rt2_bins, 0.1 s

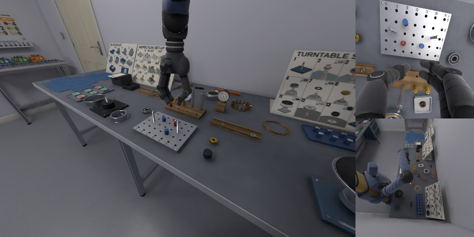R 598 -16 100, 2 3 -100, 52 85 4, 22, tips 0 -23 177, 15 22 178, -15 22 178. Base. Head -3 34. Camera 142 -8 314, 83 -4 -56, -5 -100 0

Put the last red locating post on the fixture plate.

0 139 130 128 127 130 125 217 128 128 128 128 128 128 128 128 128 128 128 128 128 128
